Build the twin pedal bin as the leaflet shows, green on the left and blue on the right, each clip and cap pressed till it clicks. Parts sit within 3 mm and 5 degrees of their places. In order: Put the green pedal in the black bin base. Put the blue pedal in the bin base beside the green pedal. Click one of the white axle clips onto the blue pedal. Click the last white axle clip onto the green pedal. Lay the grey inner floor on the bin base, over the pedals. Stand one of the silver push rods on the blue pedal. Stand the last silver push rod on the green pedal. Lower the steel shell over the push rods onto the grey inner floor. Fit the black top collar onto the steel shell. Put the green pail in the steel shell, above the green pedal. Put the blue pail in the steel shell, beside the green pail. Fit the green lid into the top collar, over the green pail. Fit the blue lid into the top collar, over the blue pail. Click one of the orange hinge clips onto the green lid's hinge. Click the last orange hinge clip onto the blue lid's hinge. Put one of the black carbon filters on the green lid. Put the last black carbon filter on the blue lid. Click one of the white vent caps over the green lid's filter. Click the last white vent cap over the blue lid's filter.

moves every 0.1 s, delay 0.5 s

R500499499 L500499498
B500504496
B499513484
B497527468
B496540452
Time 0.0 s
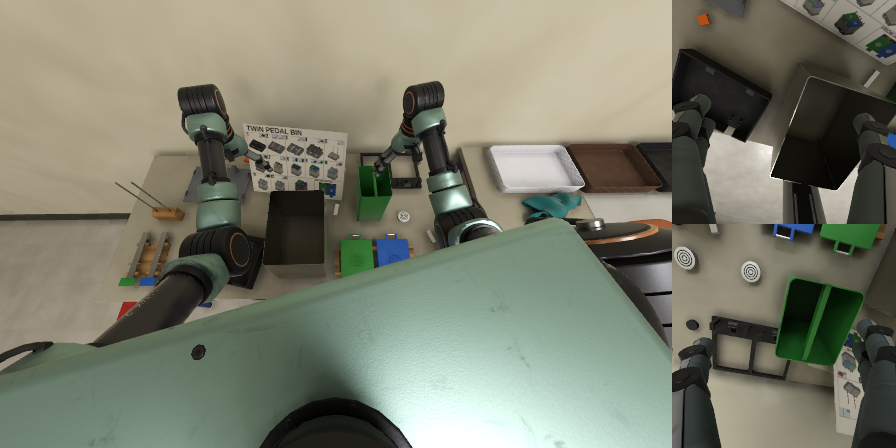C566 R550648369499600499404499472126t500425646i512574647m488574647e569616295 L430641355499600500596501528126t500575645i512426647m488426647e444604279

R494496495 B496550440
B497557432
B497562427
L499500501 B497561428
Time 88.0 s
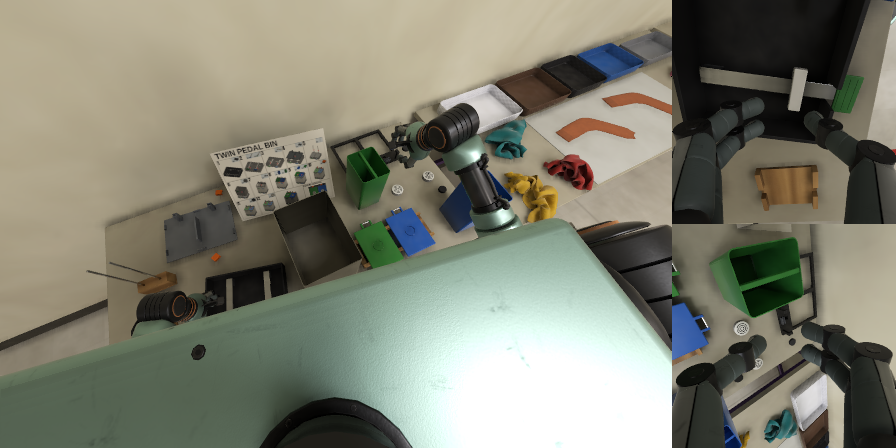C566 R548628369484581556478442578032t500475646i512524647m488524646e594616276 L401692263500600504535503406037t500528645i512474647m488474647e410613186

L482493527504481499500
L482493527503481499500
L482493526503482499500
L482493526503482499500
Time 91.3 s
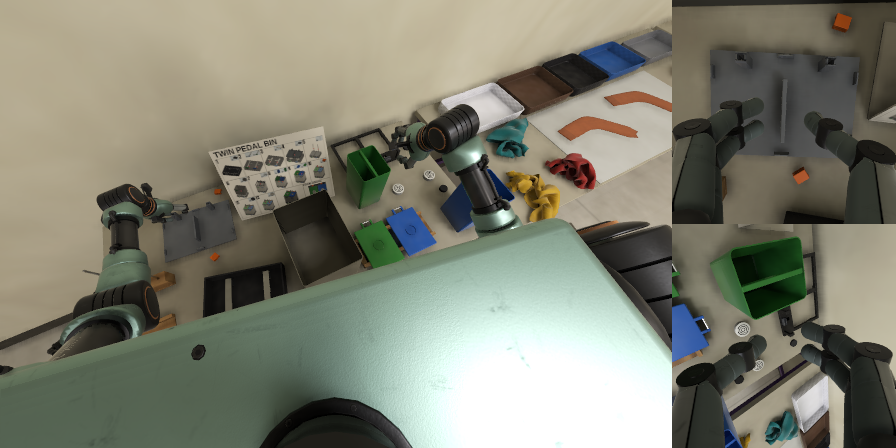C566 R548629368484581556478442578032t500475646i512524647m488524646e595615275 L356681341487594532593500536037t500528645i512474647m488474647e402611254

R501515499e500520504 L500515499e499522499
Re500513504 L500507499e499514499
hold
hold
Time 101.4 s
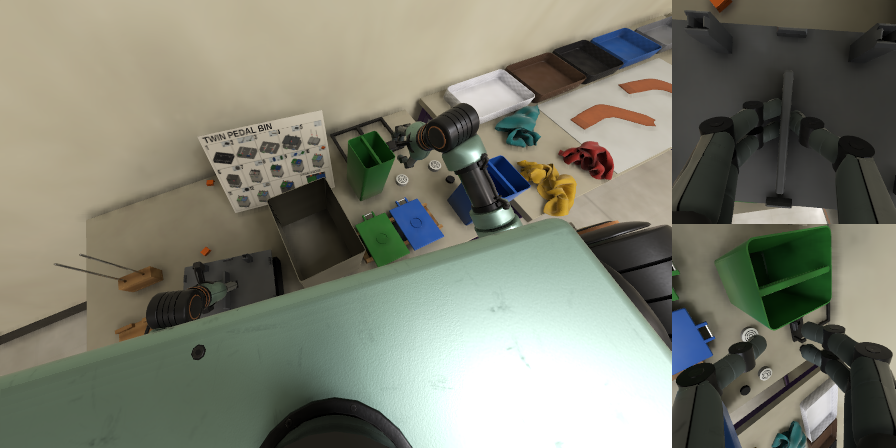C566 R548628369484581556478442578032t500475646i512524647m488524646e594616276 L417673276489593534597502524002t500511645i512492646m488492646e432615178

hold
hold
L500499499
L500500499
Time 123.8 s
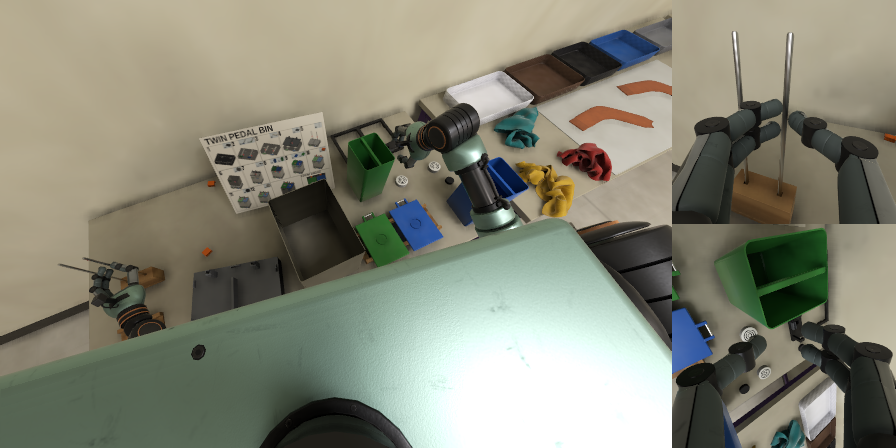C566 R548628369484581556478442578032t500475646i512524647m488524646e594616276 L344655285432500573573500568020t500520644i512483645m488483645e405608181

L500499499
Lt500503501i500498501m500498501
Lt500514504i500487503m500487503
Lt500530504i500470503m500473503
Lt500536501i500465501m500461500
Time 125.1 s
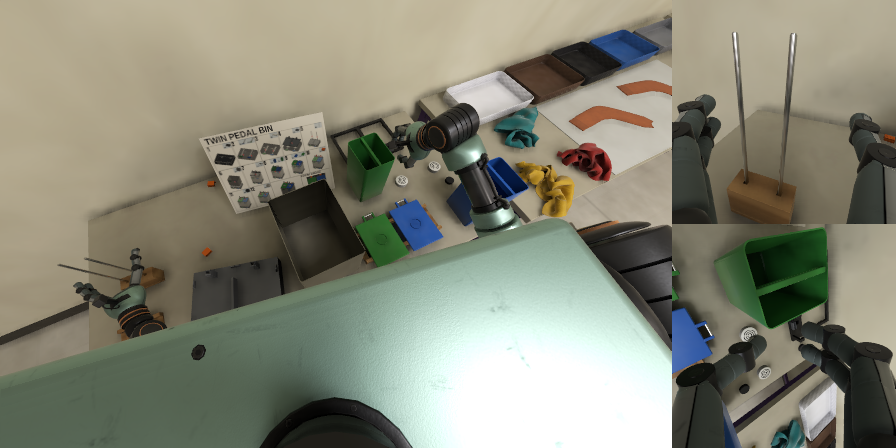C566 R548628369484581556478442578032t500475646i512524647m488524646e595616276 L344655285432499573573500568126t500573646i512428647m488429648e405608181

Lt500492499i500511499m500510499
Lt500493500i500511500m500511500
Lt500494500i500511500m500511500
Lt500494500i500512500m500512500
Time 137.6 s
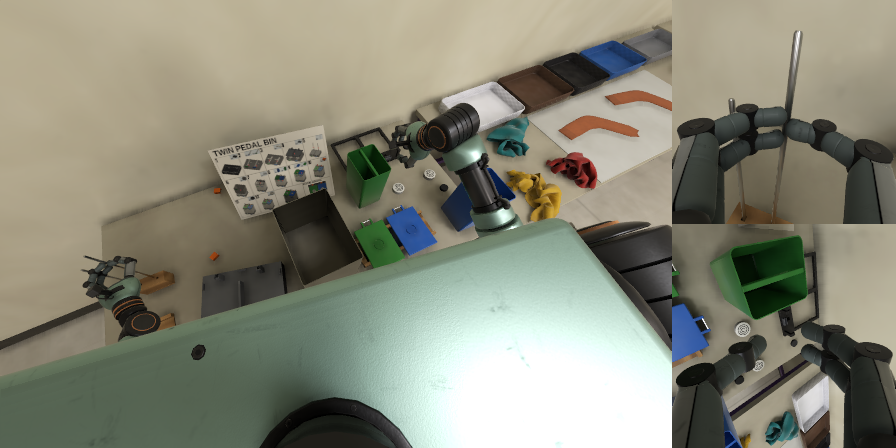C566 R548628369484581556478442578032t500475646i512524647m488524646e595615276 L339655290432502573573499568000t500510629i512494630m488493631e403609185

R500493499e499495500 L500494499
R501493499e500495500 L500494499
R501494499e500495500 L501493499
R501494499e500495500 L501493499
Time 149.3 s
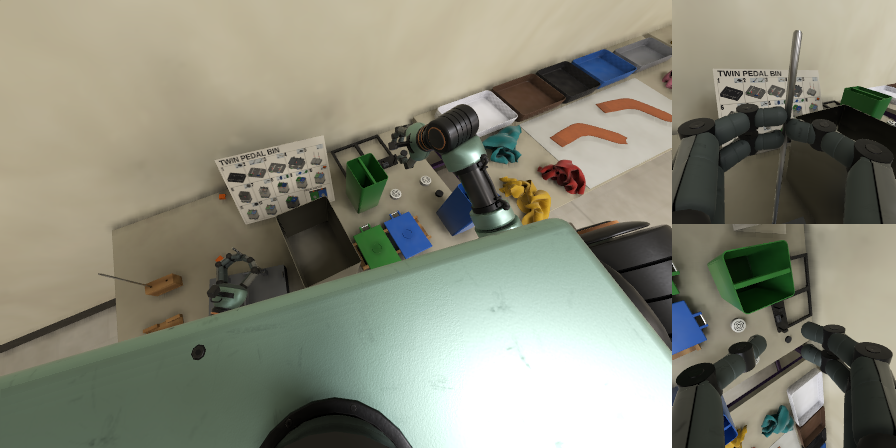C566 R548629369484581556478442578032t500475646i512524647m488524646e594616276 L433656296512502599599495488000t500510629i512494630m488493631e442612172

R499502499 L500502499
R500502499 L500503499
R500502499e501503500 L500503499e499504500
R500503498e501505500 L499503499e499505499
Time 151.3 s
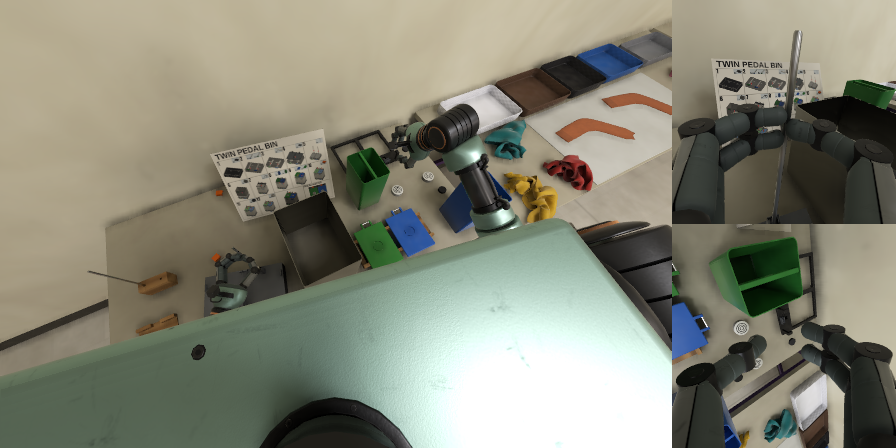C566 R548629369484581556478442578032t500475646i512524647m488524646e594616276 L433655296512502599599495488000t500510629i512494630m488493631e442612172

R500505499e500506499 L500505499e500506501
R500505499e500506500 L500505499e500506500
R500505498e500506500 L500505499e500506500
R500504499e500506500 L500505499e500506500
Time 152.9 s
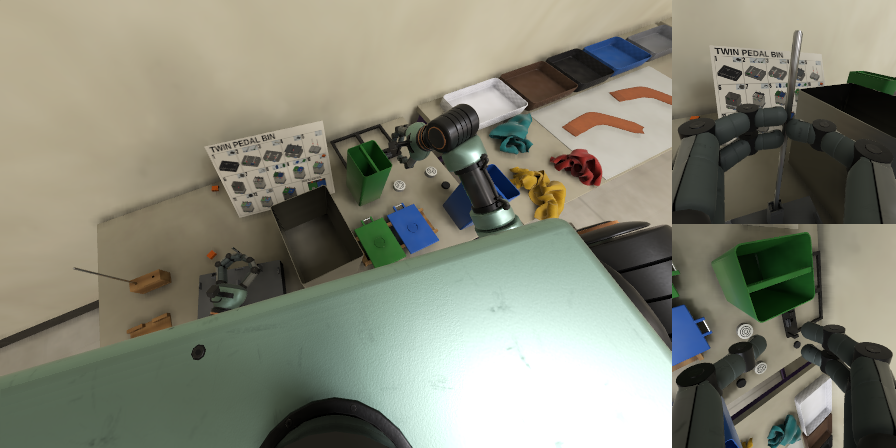C566 R548629369484581556478442578032t500475646i512524647m488524646e594616276 L433655296512502599599495488000t500510629i512494630m488493631e441612172

R499503499e500504500 L500503499e500504500
R500502499e500504500 L500503499e500504500
R500502499e500503500 L500502499e500503500
R500502499e500503500 L500502499e500503500
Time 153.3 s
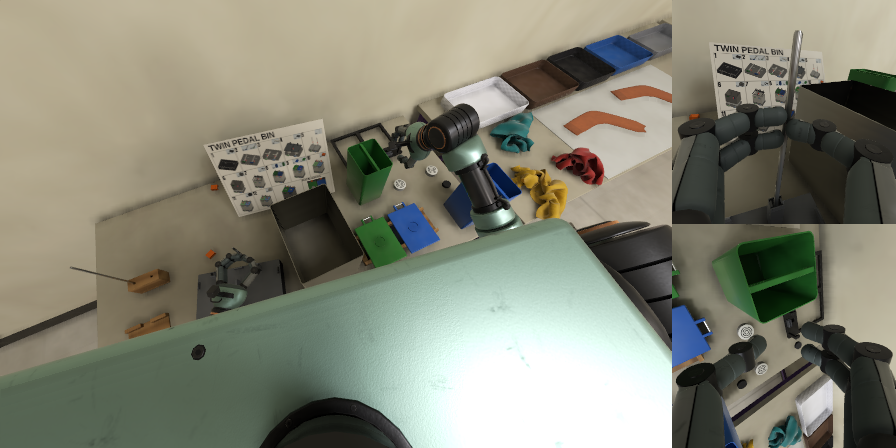C566 R548629369484581556478442578032t500475646i512524647m488524646e594616276 L433655296512502599599495488000t500510629i512494630m488493631e442612172

R500502499e500503500 L500502499
R500502499 L500502500
R500501499 L500502500
R500501499 L499502499
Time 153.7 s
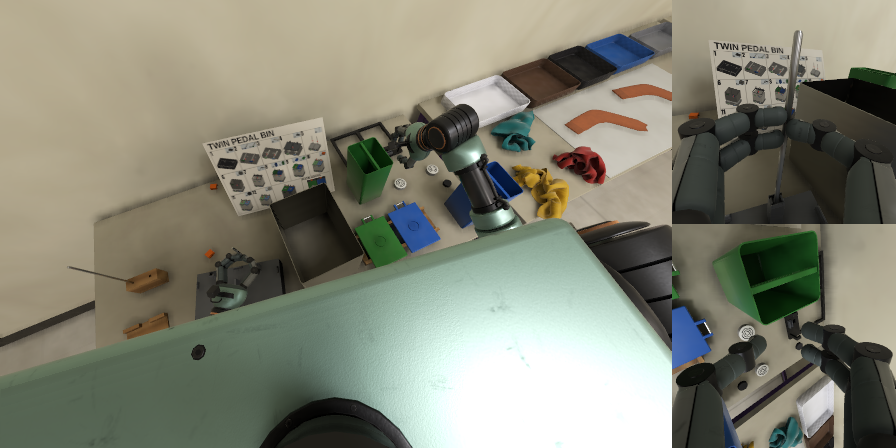C566 R548629369484581556478442578032t500475646i512524647m488524646e594616276 L433655296512502599599495488000t500510629i512494630m488493631e442612172

R500499499 L500499499
hold
hold
hold
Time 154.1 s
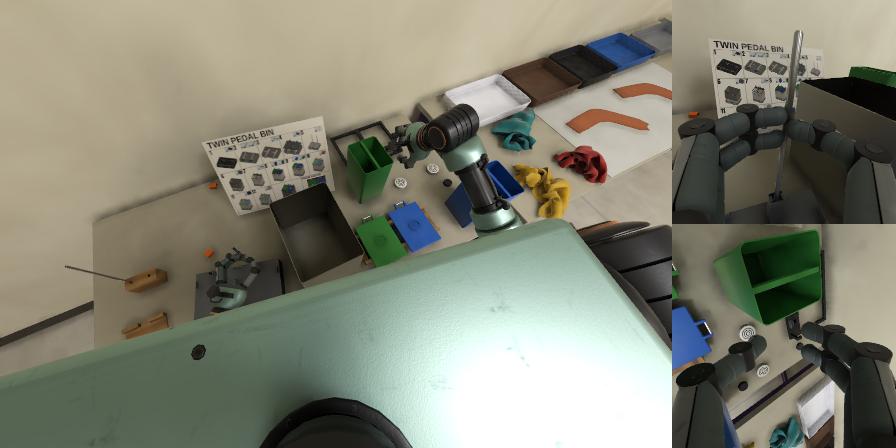C566 R548629369484581556478442578032t500475646i512524647m488524646e594616276 L433655296512502599599495488000t500510629i512494630m488493631e442612172

hold
Lt500498499i500503498
Lt500499500i500501500m500501500
Lt500501500i500499500m500499500
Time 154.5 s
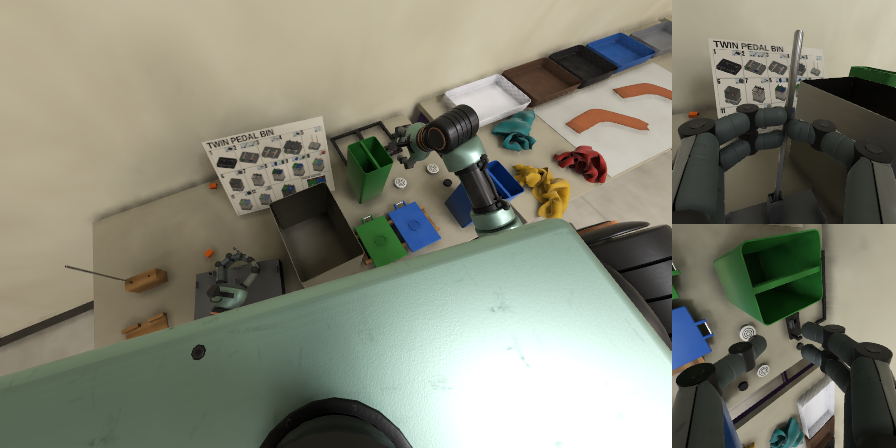C566 R548629368484581556478442578032t500475646i512524647m488524646e595616276 L433655296512502599599495488000t500510629i512494630m488493631e442612172

Lt500503500i500497500m500497500
Lt500504500i500496500m500496500
Lt500506500i500492500m500493500
Lt500507500i500490500m500491500
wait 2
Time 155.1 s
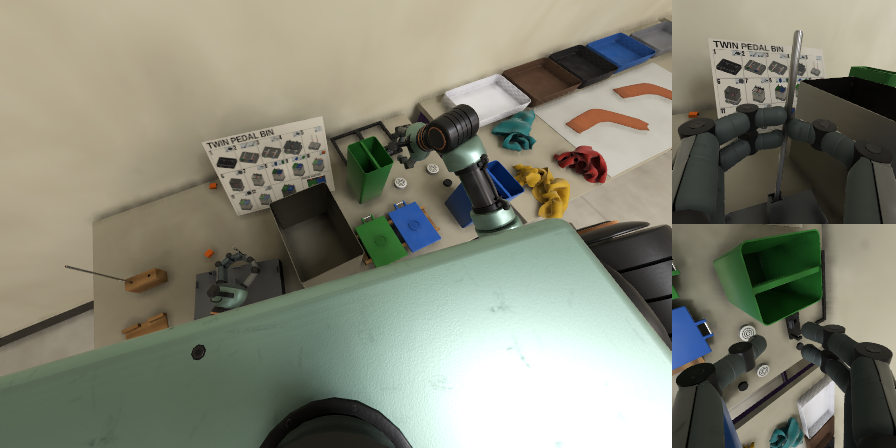C566 R548629368484581556478442578032t500475646i512524647m488524646e595616276 L433655296512502599599495488000t500511630i512494631m488493631e442612172

hold
hold
hold
hold
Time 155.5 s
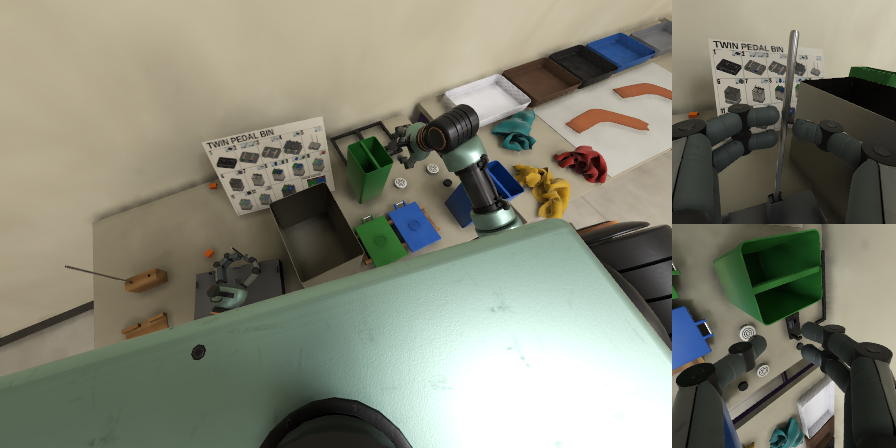C566 R548629368484581556478442578032t500475646i512524647m488524646e595616276 L433655296512502599599495488013t500517630i512486630m488486631e442612172

hold
L499500498
L498499492
L496498483
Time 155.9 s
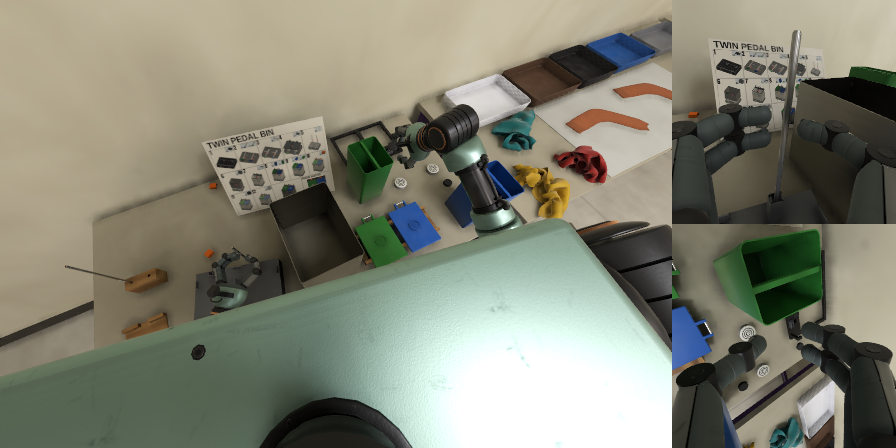C566 R548629368484581556478442578032t500475646i512524647m488524646e595616276 L433655296512502599599495488021t500520630i512482630m488482631e442612172

L492499473500499500500
L485500468500497500500
L472501473501493500500
L460501483501489501500
L453502491500487501500
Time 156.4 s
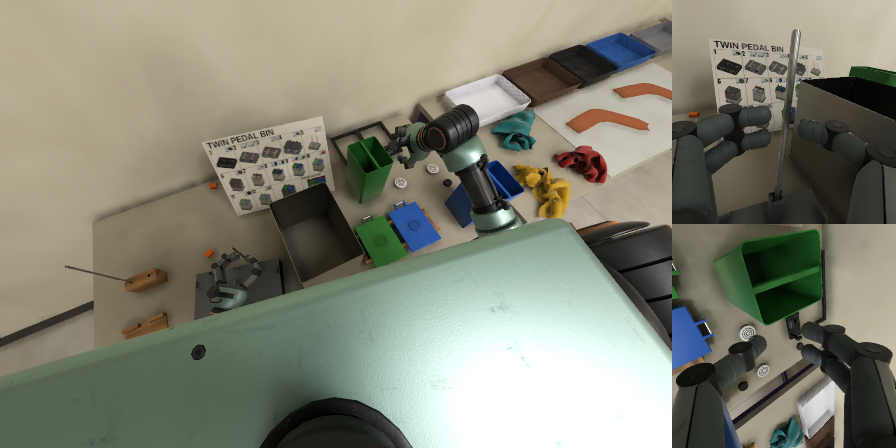C566 R548629368484581556478442578032t500475646i512524647m488524646e595615275 L433655295512502599599495488021t500520630i512482630m488482631e441612172

L452502496500487501500
L452502496501487501500
L453501495501487501500
R500499499 L452501495501487500500
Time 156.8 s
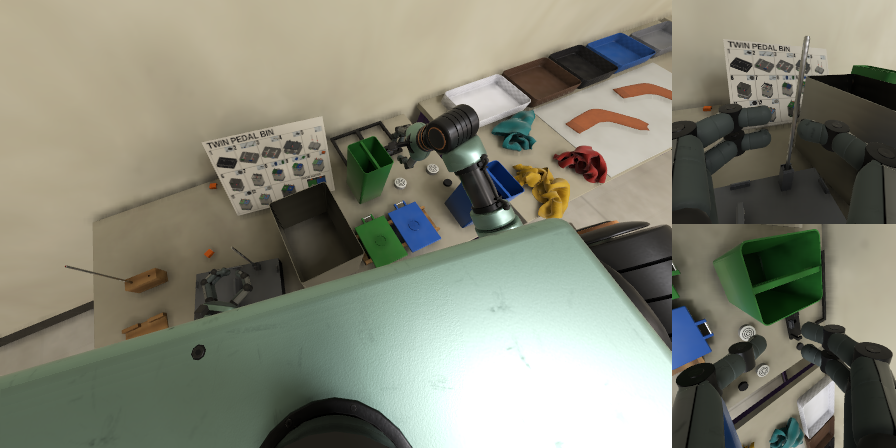C566 R548629369484581556478442578032t500475646i512524647m488524646e594616276 L424655284506501600600495494021t500520630i512482630m488482631e431604164

L452502495500487500500
L451503495500486501500
L452502495500486501500
L452502495500486501500
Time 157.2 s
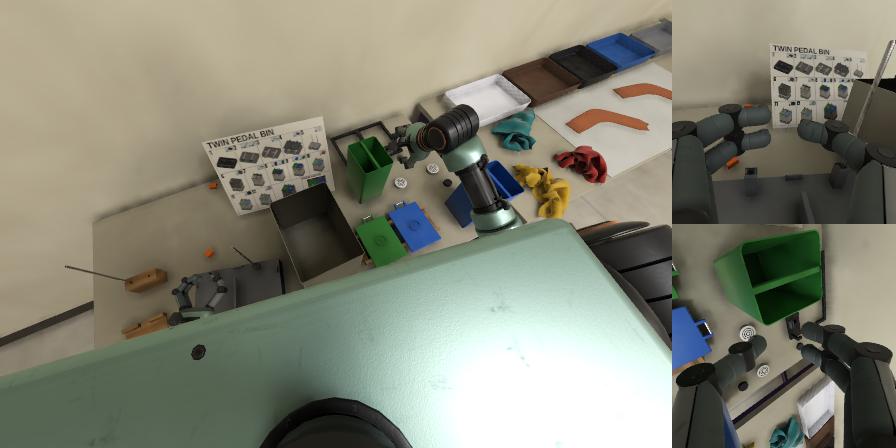C566 R548629368484581556478442578032t500475646i512524647m488524646e595615276 L404656281489501599599497511021t500520630i512482630m488482631e421602165

L452502495501487501500
L451502495501487501500
L452501495500487501500
L452501495500486501500
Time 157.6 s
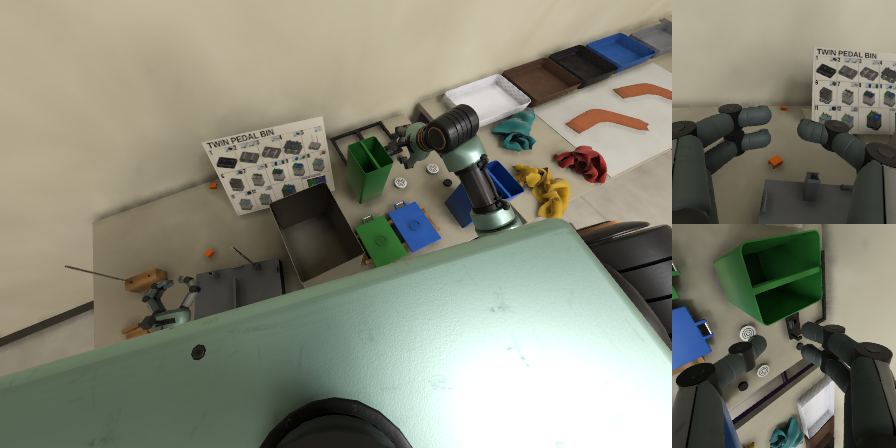C566 R548629369484581556478442578032t500475646i512524647m488524646e595616276 L386657279474501596596497526021t500520630i512482630m488482631e415601167

L454501496500486501500
L453500501501487500500
L454500506501488500500
L461500510500490500500
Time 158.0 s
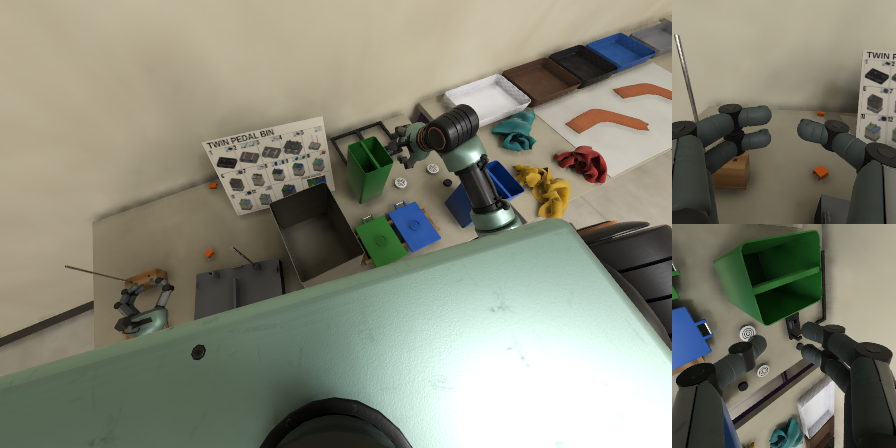C566 R548629368484581556478442578032t500475646i512524647m488524646e595616276 L363658277455500589589498545021t500520630i512482630m488482631e406601172

L468500512500492500500
L478500510500495500500
L486500506500497500500
L494499502
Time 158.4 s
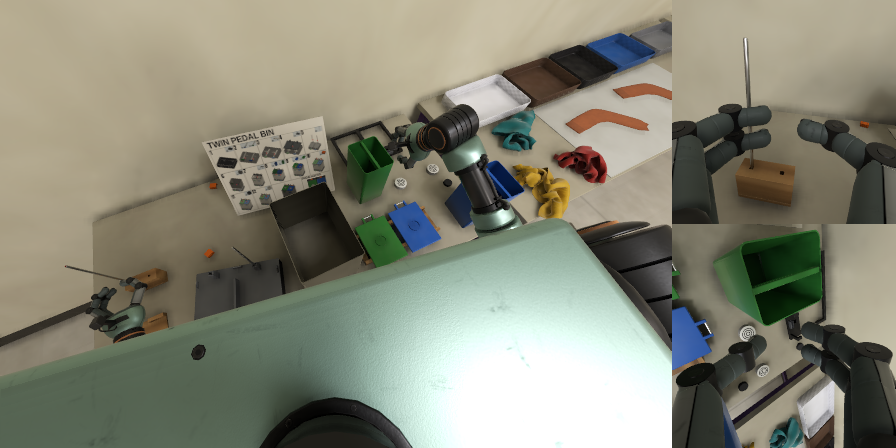C566 R548629369484581556478442578032t500475646i512524647m488524646e595616276 L345658276441500581581499559021t500520630i512482630m488482631e403603177

L498498500500499500500
hold
L501499500
hold
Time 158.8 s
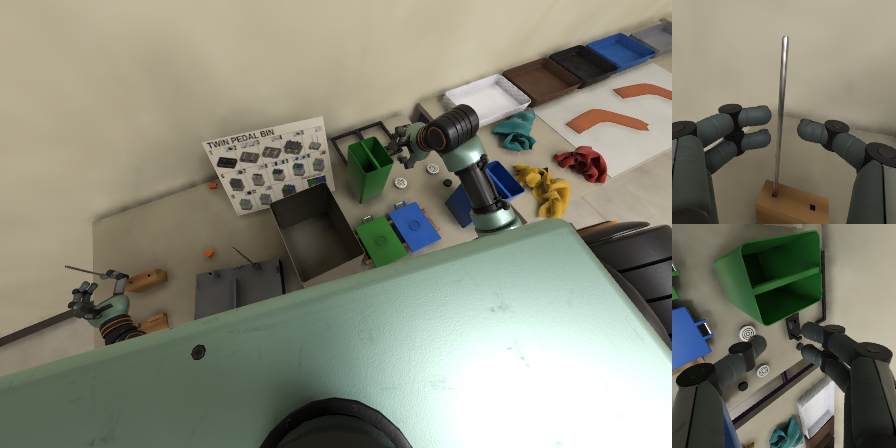C566 R548629368484581556478442578032t500475646i512524647m488524646e595616275 L331659280433499574574499567021t500520630i512482630m488482631e400607185

L499499501
L496499503
L494500506
L493500508
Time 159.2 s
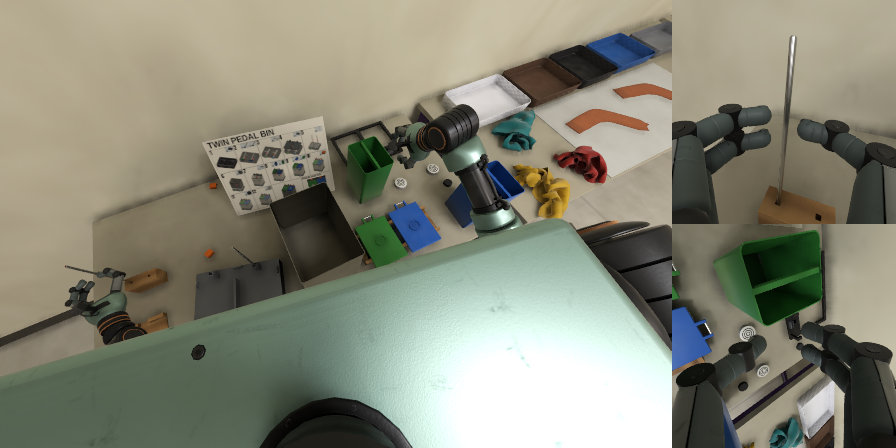C566 R548629368484581556478442578032t500475646i512524647m488524646e595616276 L329659281432499573573499568021t500520630i512482630m488482631e400607186

L494500507
L496499504
hold
hold
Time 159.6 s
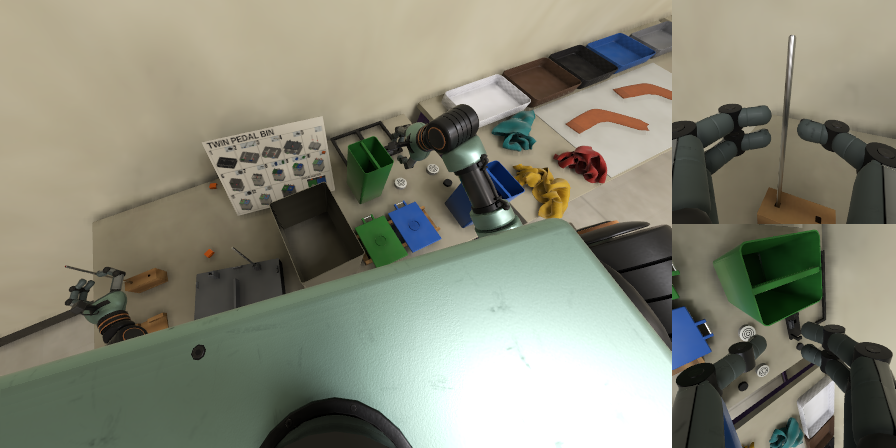C566 R548629368484581556478442578032t500475646i512524647m488524646e595616276 L328659282432499573573499568021t500520630i512482630m488482631e399608187

L501499499
hold
hold
hold
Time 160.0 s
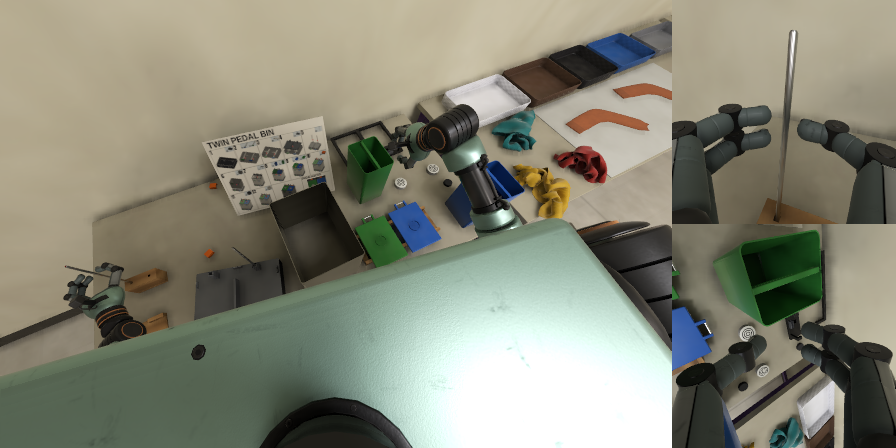C566 R548629368484581556478442578032t500475646i512524647m488524646e595616275 L326659285432499573573499568021t500520630i512482630m488482631e399609190

L501499500
hold
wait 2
Lt500494500i500505500m500505500
hold
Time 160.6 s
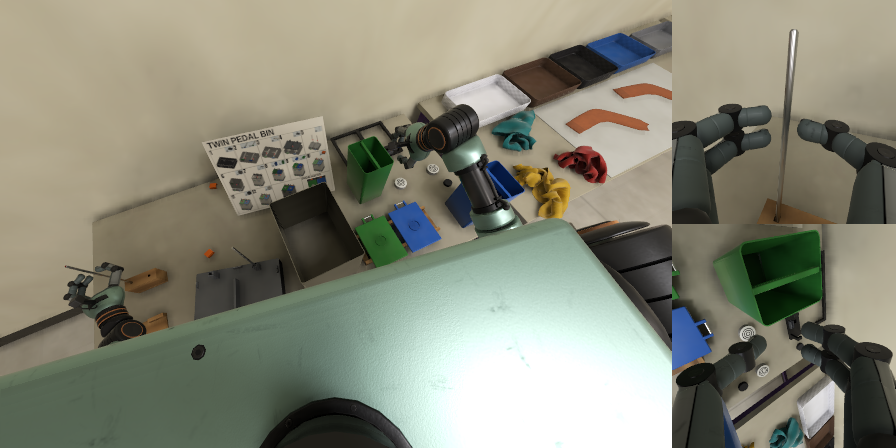C566 R548629368484581556478442578032t500475646i512524647m488524646e595616275 L326659285432500573573499568021t500520630i512482630m488482631e399609190

Lt500495500m500505500
Lt500497500i500505500m500506500
Lt500497500i500505500m500505500
Lt500497499i500505500m500506499
Lt500496499i500505500m500506499
Lt500501500i500505500m500501500
Lt500500499i500500499
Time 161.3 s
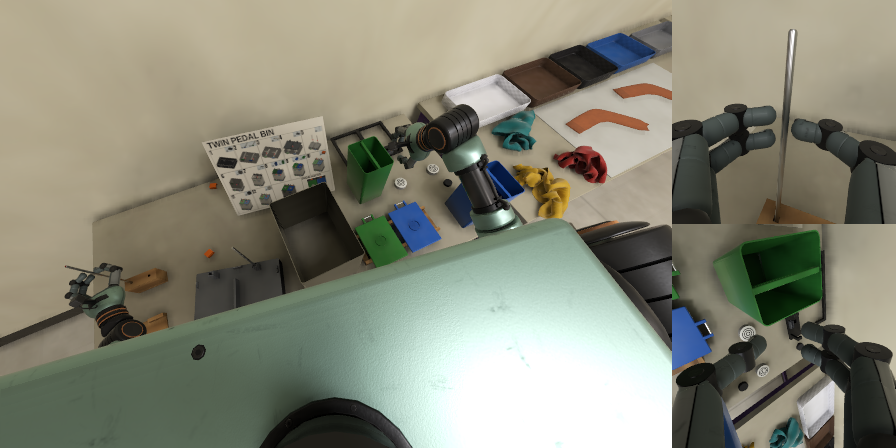C566 R548629368484581556478442578032t500475646i512524647m488524646e595616275 L326659285432499573573499568010t500514630i512486630m488487631e399609190

Lt500498498i500501499m500502498
Lt500495497i500501498m500503497
Lt500496498m500503498
Li500502499m500503499
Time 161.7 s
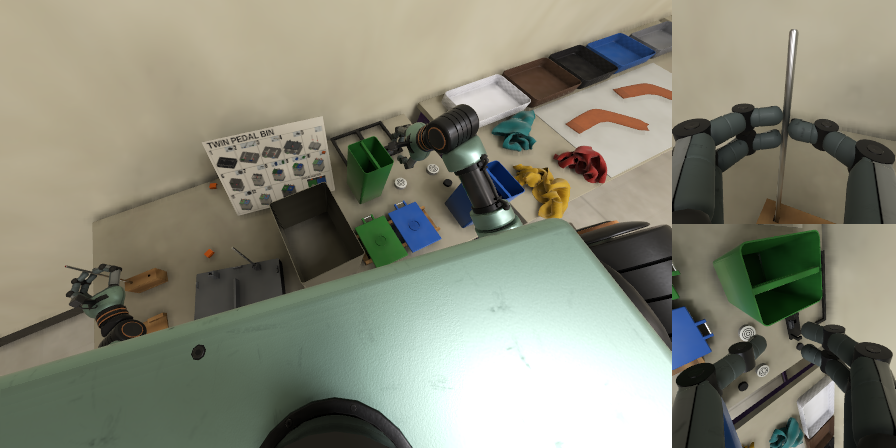C566 R548629368484581556478442578032t500475646i512524647m488524646e595616275 L326659285432499573573499568003t500512630i512491631m488492631e399609190

Lt500499500i500501500m500502500
Lt500501500i500500501m500501500
Lt500502500i500498500m500499500
Lt500503500i500497500m500497500
Lt500503500i500497500m500496500
Li500497500
Lt500500499i500497500m500497500
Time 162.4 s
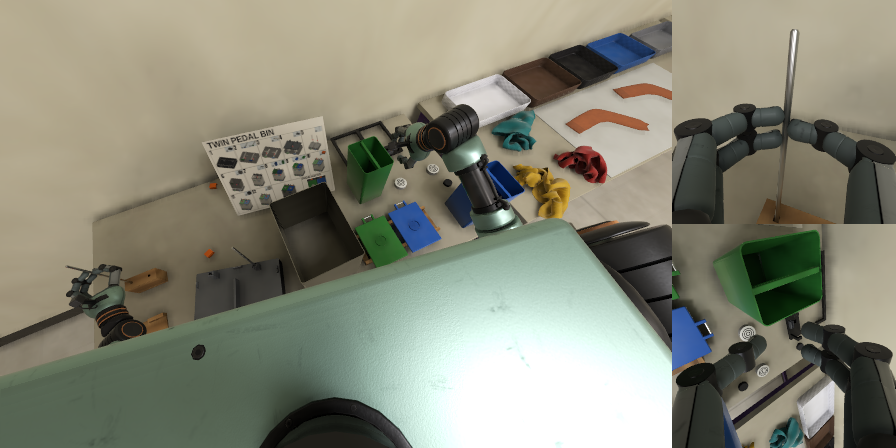C566 R548629368484581556478442578032t500475646i512524647m488524646e595616275 L326659285432499573573499568003t500512629i512492631m488492631e399609190

Lt500499500
L501499499
L502498499
L502498498
L502498498
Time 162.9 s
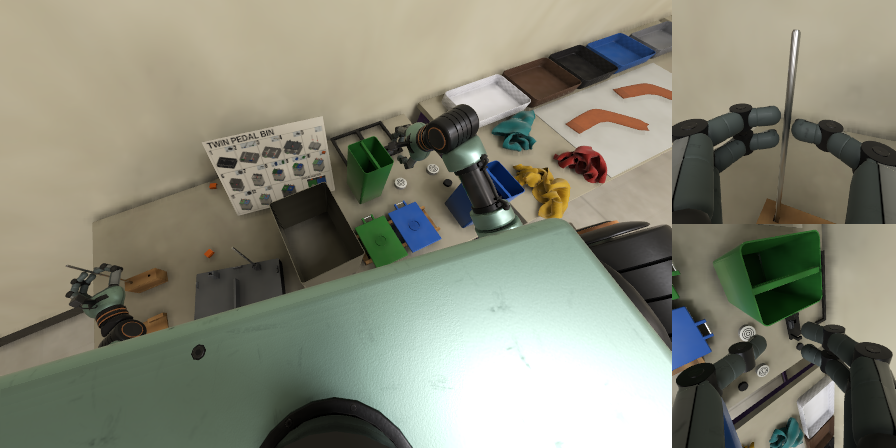C566 R548629368484581556478442578032t500475646i512524647m488524646e595616275 L326659285432499573573499568010t500515629i512488630m488488631e399609190

hold
hold
hold
Lt500495500i500505500m500505500
hold
